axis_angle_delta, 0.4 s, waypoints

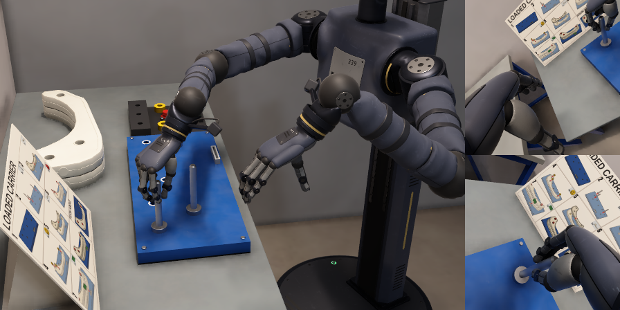R 694 64 120, 6 2 -100, 96 27 6, 10, tips 16 32 124, 24 55 124, 7 60 126, -10 42 60, -22 40 54. L 579 355 257, 0 0 -100, -94 35 0, 96, tips 15 12 123, 21 -106 124, 4 -106 125, -13 -107 122, -28 -104 102. Base. Camera 1198 1229 903, -45 -76 -47, -86 51 1

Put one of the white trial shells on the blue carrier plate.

right position: -0.1 0.0 3.2; rotation: -0.01 -0.01 -1.00 2.0; gripper: 4.7; thumb: 0.0 -2.1 0.0; index: 0.0 2.5 0.1; middle: 0.0 2.1 -0.1; ring: 0.0 -0.2 0.3; little: 0.0 0.0 0.2
left position: 0.0 0.0 0.0
base: 0.0 0.0 0.0
